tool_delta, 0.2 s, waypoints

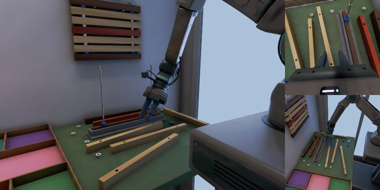R 7 248 735, -47 84 -27, -49 0 87, 38. Base. Camera 315, 0 21 98, 100 1 0

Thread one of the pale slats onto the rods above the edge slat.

R543488528501499499500 B500500500
